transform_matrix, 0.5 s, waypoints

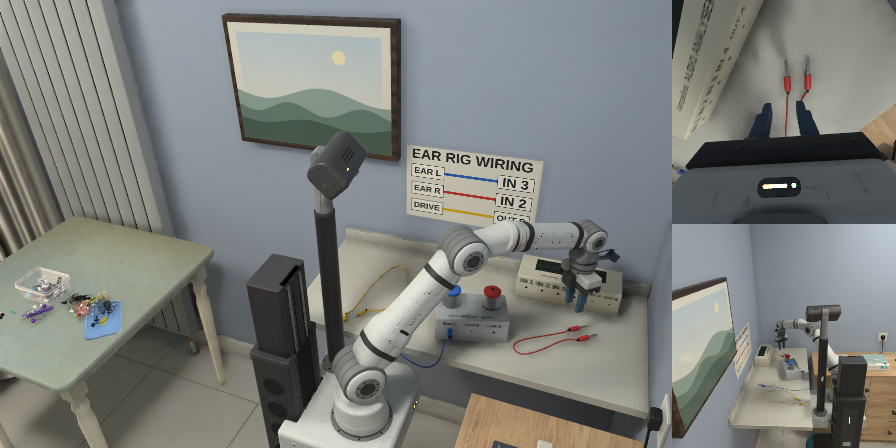R 530 436 99, 0 0 -100, 65 -76 0, 34. Base. Camera 467 -901 1144, -37 76 -53, 91 40 -6
matrix: 0.764 0.646 -0.001 0.530 0.646 -0.764 0.000 0.436 -0.001 -0.001 -1.000 0.099; gripper: 0.034
base: 0.000 0.000 0.000

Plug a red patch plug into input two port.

matrix: 0.764 0.646 -0.001 0.543 0.646 -0.764 0.000 0.437 -0.001 -0.001 -1.000 0.021
